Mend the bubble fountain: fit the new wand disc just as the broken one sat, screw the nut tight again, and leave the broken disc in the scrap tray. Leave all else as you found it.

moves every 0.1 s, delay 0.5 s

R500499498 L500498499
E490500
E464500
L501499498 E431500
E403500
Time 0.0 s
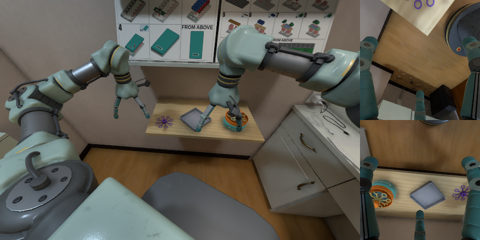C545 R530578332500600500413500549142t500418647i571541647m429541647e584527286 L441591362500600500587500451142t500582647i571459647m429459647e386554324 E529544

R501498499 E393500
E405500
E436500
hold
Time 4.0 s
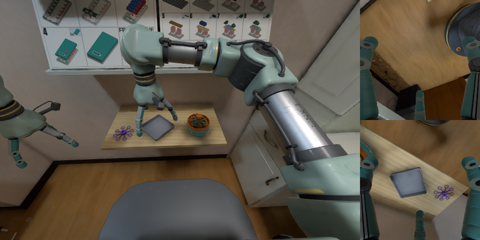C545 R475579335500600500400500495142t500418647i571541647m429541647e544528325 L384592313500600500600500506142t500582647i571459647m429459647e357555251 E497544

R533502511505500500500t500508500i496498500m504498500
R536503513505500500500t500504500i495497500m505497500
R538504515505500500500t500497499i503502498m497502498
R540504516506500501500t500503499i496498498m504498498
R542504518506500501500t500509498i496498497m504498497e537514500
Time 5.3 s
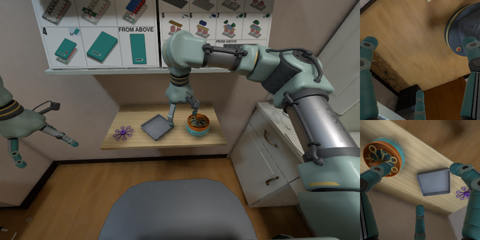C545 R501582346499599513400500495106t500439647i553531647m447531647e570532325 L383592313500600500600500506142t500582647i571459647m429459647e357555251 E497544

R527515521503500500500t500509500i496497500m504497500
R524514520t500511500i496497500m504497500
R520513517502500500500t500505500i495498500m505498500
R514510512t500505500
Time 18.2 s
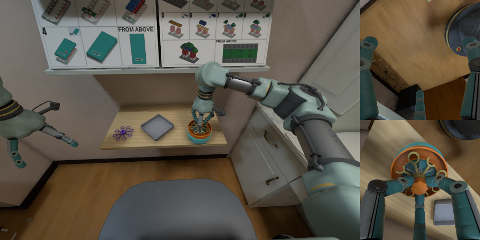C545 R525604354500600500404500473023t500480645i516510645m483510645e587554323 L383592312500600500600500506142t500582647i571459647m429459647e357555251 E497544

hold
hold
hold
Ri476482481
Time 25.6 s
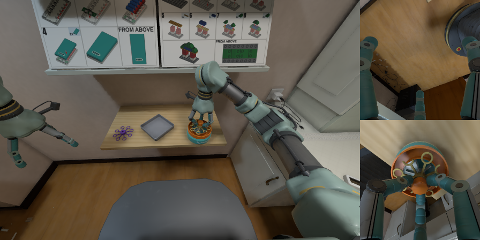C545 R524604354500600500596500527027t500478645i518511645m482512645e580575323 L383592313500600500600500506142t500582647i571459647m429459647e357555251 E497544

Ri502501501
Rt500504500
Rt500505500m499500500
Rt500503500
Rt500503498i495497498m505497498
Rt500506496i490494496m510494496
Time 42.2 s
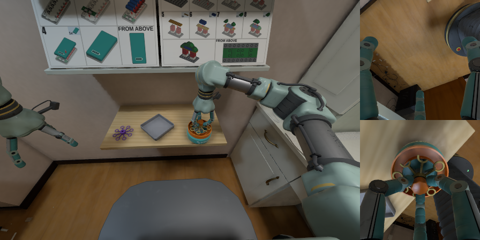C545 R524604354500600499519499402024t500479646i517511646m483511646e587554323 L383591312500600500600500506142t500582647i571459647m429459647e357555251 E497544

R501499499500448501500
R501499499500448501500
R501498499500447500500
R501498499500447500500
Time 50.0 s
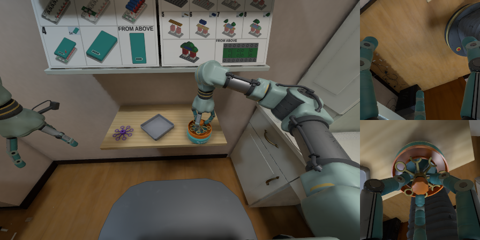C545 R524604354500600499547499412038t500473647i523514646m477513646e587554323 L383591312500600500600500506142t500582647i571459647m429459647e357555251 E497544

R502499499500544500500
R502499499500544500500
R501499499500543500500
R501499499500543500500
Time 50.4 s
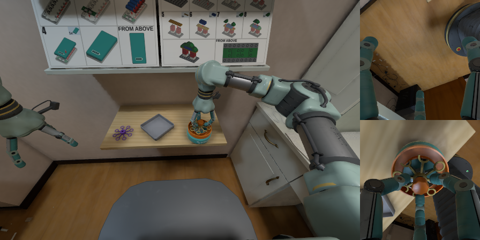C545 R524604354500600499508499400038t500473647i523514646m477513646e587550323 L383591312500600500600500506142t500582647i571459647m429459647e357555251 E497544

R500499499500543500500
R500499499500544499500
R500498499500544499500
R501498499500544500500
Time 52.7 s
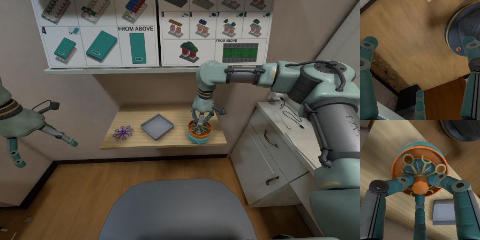C545 R525604354500600500404500473027t500479647i519512646m481511646e587536322 L383591312500600500600500506142t500582647i571459647m429459647e357555251 E497544

hold
hold
hold
hold
hold
hold
hold
hold
R501499499
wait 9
R501499499500491500500
R501499499500475500500
R501499499500460501500
R501499499500450501500
R501499499500446501500
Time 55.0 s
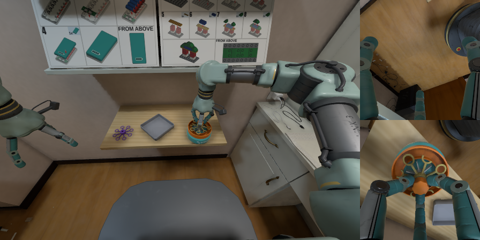C545 R525604355500600500404500473024t500481647i518511646m482511646e587536322 L383591312500600500600500506142t500582647i571459647m429459647e357555251 E497544

R500498499500445500500
R500499499500444500500
R500499499500444500500
R500499499500444501500
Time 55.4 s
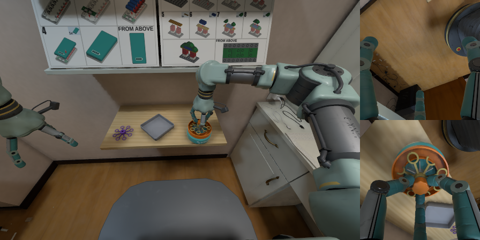C545 R525604355500600499414500449024t500481647i518511646m482510646e587538322 L383591313500600500600500506142t500582647i571459647m429459647e357555251 E497544

R501499499500444501500
R501498499500444501500
R501499499500443501500
R500499498500443500500
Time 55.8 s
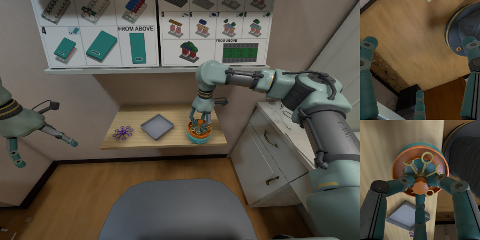C545 R525604355500600499456499410024t500481647i518511646m482511646e587544323 L383591312500600500600500506142t500582647i571459647m429459647e357555251 E497544

R501498498500443500500
R501498498500444500500
R501498499500444501500
R501499499500444501500
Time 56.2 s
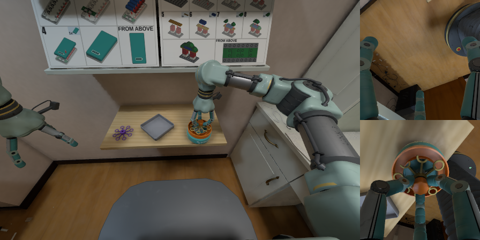C545 R524603355500600499514499401024t500481647i518511646m482511646e587550323 L383591312500600500600500506142t500582647i571459647m429459647e357555251 E497544

R501498499500444501500
R501498498500444500500
R501498499500444500500
R501498499500444500500
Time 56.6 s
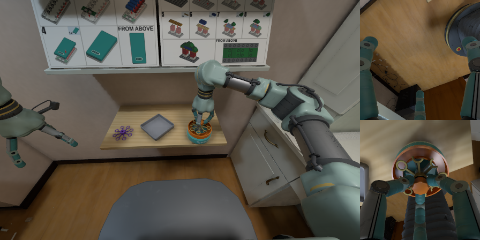C545 R524603354500600499568499426024t500481647i518511646m482511646e587555323 L383591312500600500600500506142t500582647i571459647m429459647e357555251 E497544

R501499499500452500500
R501499499500468500500
hold
hold
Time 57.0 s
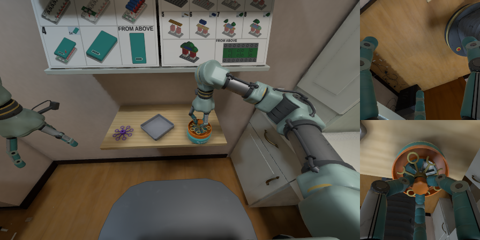C545 R524603354500600499597500477024t500481647i518511646m482511646e586560323 L383591312500600500600500506142t500582647i571459647m429459647e357555251 E497544

hold
hold
hold
Ri490492494m512494494
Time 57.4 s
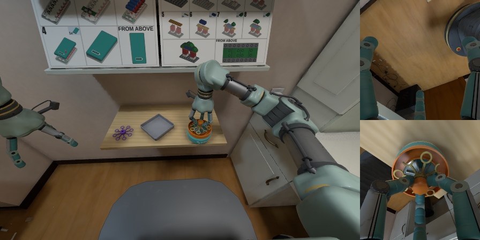C545 R524603354501600499597500524024t500481647i517511646m482511646e584565324 L383591312500600500600500506142t500582647i571459647m429459647e357555251 E497544

R501498499
hold
R501497499
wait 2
R501499499
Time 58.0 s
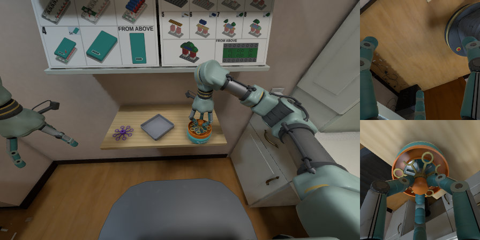C545 R524603354501600499596500527024t500481647i517511646m482511646e584565324 L383591313500600500600500506142t500582647i571459647m429459647e357555251 E497544

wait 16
Rt500505498i495496498m505496498
Rt500499500i499500500m501500500
Rt500498500i501501500m499501500
Rt500497500i502501500m498501500
Rt500497500i503502500m497502500
Rt500494500i505502500m495503500
Rm496502500
Ri502500500m498501500
Ri501500500m499500500
hold
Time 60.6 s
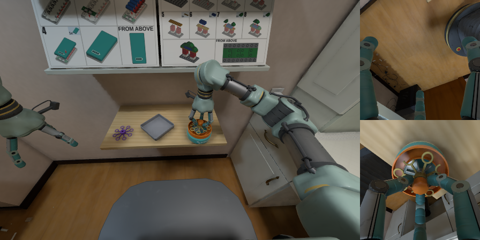C545 R524603354501600499596500527028t500478647i519512646m481512646e584565324 L383591313500600500600500506142t500582647i571459647m429459647e357555251 E497544

hold
hold
hold
hold
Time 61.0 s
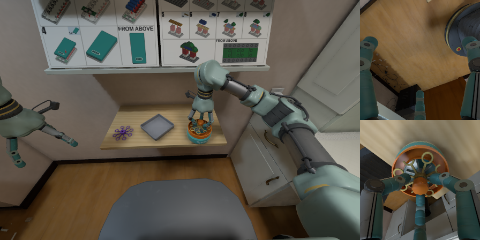C545 R524603354501600499596500527038t500473647i523514646m476514646e584565324 L383591312500600500600500506142t500582647i571459647m429459647e357555251 E497544

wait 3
R501496499500507500500t500498500i502501501m498501500
R501494499500516500500
R501493500500530500500t500499500
R501495500501542500500i501500500
R501497500501555500500
R501498499501564500500
R501499499501569500500
R501499499500572500500
R501499499500573500500
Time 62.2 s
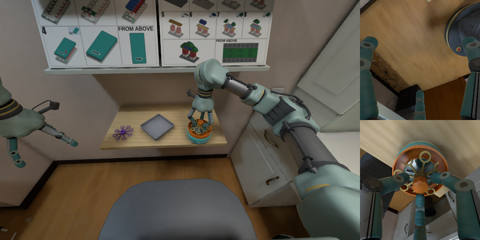C545 R524602354501600499599499514042t500471647i525515647m475515647e584563324 L383591312500600500600500506142t500582647i571459647m429459647e357555251 E497544

R501499499500573500500e500479499
R501499499500573499500 Le501501503
R501499499500573499500
R501497499501573499500
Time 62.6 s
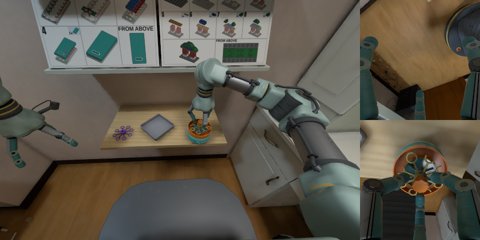C545 R524602354500600499589499454042t500471647i525515647m475515647e586556324 L383591312500600500600500506142t500582647i571459647m429459647e357555251 E497544

R502498499501573499500
R502499499501573500500
R501499499501573500500
R501499499501573500500
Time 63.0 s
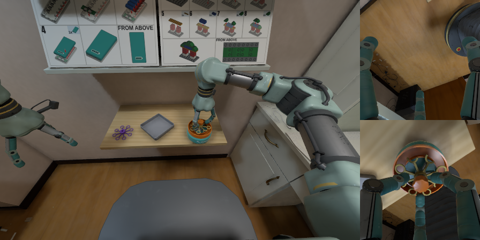C544 R524600351500600499529499404042t500471647i525515647m475515647e586546319 L382589312500600500600500503142t500582647i571459647m429459647e355553252 E497544

R501499499500573500500
R502499499500574500500
R502499499500574500500
R501499499500574499500
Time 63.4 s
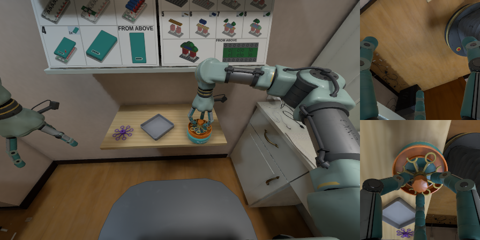C544 R524600351501600499454500411042t500471647i525515647m475515647e586538318 L382589312500600500600500503142t500582647i571459647m429459647e355553252 E497544

R501498499500573499500
R501498499500573499500
R501498500501573499500
R501499499501573500500
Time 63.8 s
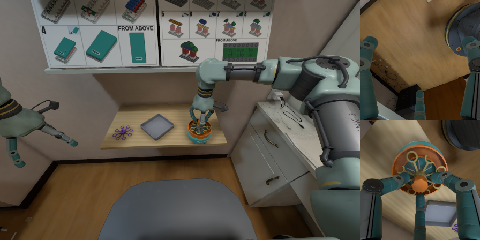C544 R524600351500600499405500469042t500471647i525515647m475515647e585531317 L382589312500600500600500503142t500582647i571459647m429459647e355553252 E497544

R501499500501573500500e490484498
R502499499501573500500e494492499
R501499499501573500500e495497500
R501499499500573499500e496499501
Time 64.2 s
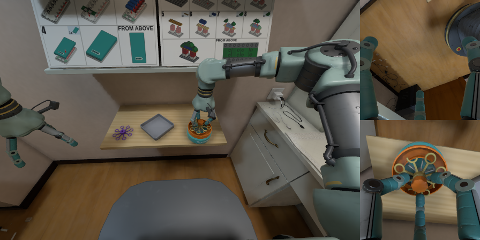C544 R524600351501600499410501544042t500471647i525515647m475515647e582523316 L382589312500600500600500503142t500582647i571459647m429459647e355553252 E497544

R501498499500573499500e497501501
R501498499500568500500e498501502
R502499499501562500500e499502501
R502499499501550500500
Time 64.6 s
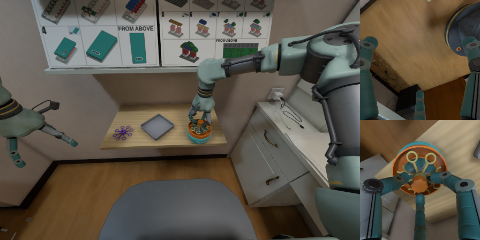C544 R524600351501600499467501594042t500471647i525515647m475515647e579517314 L382589312500600500600500503142t500582647i571459647m429459647e355553252 E497544

R501499499501538500500
R500499499500524500500
hold
hold
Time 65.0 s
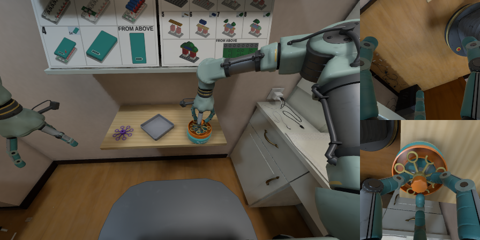C545 R524602354501600499540501592042t500471647i525515647m475515647e580518318 L383591313500600500600500506142t500582647i571459647m429459647e357555251 E497544

hold
hold
hold
R501498498t500509500i492496500m507496500
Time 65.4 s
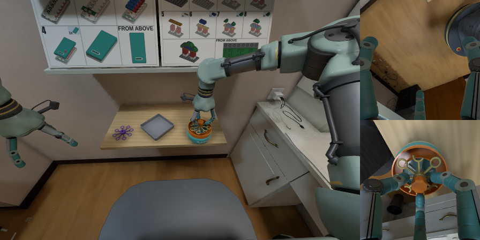C544 R524600351500600499578500562042t500471647i525515647m475515647e578515314 L382589312500600500600500503142t500582647i571459647m429459647e355553252 E497544

Rt500513500i489494500m510494500
R501498497i489494500m510494500
Ri495497500m505497500
R502499498t500504498i496497498m504497498
Rt500510495i488493493m511493494
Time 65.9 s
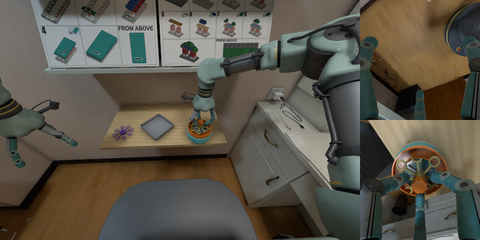C544 R524600351500600499581500559042t500471647i525514647m475515647e578515314 L382589312500600500600500503142t500582647i571459647m429459647e355553252 E497544

Rt500514492i483490489m516490490
Rt500514493i484491490m515490491
R502499499500499500500t500516492i481489489m518488489
R502498499500492500500i480489488m519488489
R502498499500483500500t500517492
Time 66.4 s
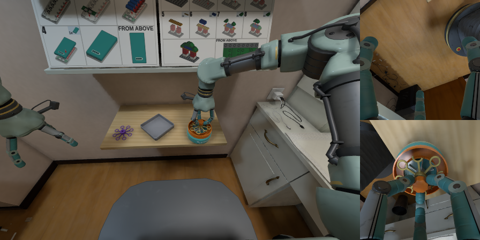C544 R524600351500600499581500559025t500481648i518511648m481511648e578514313 L382589312500600500600500503142t500582647i571459647m429459647e355553252 E497544

R501497499500470500500
R501497499500459500500
R501497499500449500500
R502497499500444501500
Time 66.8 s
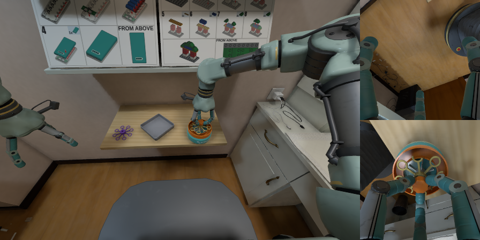C544 R524600351500600499581500559023t500481647i517510646m483511646e578515313 L382589312500600500600500503142t500582647i571459647m429459647e355553251 E497544

R501498499500441501500
R502498499500440501500
R501497499500439501500
R501497499500439501500
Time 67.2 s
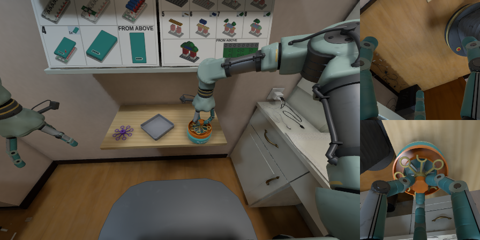C544 R524600351501600499564501577023t500482647i517510646m483511646e579517314 L382589312500600500600500503142t500582647i571459647m429459647e355553252 E497544

R501497499500439501500
R501497499500439500500
R501497499500439500500
R501497499500439500500
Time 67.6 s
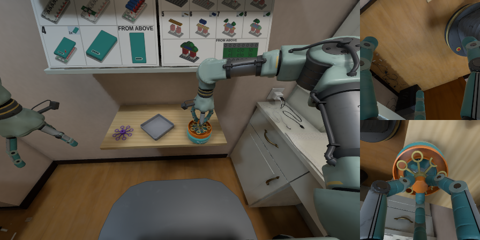C544 R524600351501600499508501600023t500482647i517510646m483511646e583524315 L382589312500600500600500503142t500582647i571459647m429459647e355553252 E497544

R501497499500439501500
R501497499500439501500
R500498499499439501500
R500497499500439500500
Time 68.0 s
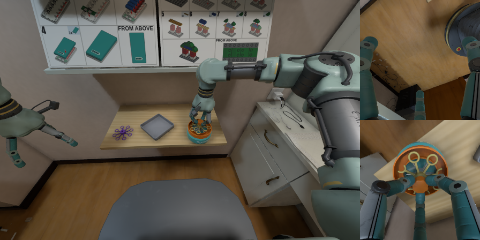C544 R525600351501600499447501585023t500482647i517510646m482511646e585530316 L382589312500600500600500503142t500582647i571459647m429459647e355553251 E497544

R500497499500439500500
R500498499500439500500
R501498499499439501500
R501497499499439501500
